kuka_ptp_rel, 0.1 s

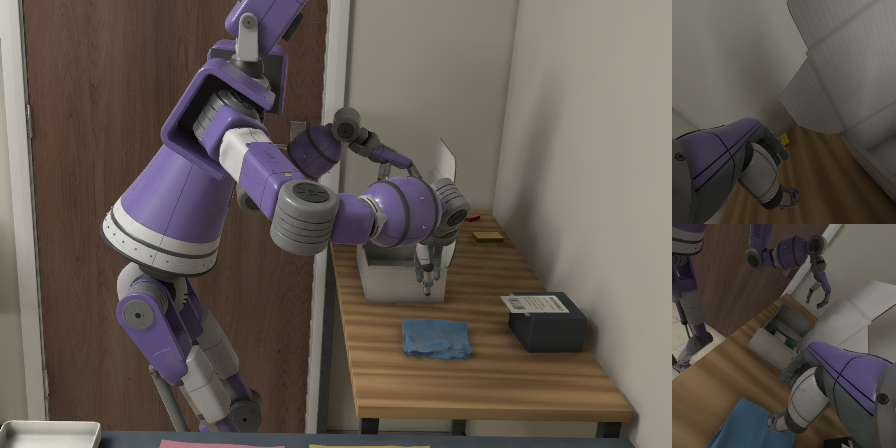R joints 79 62 -67 103 105 -65 -62, 437 -192 104, 6 1 -100, -3 100 0, 44, tips 15 17 125, 21 76 126, 4 76 125, -12 76 121. L joints 18 24 11 139 19 -88 16, 423 283 128, 20 2 -98, -97 -11 -21, 42, tips 15 -19 125, 21 -75 126, 4 -75 125, -13 -76 121. Torso joints 475. Base. Camera 222 -1705 748, 2 94 -33, 100 0 6

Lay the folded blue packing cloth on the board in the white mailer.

R: PTP_REL {A1 -0.96, A2 -0.52, A3 -0.01, A4 -2.27, A5 0.22, A6 0.19, A7 -2.32}
L: GRIP(41.5)
